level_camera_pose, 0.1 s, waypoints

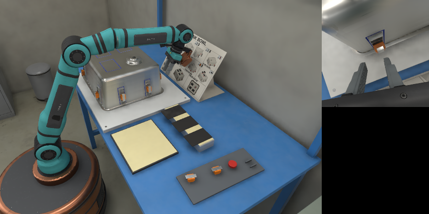R 31 695 1196, -39 91 -14, -34 0 94, 35. Base. Camera 794, 0 63 78, 100 0 0
R508674549461591486466500594035 B500500500

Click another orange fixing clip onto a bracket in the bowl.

R514677540467594499500501600035 B500501500
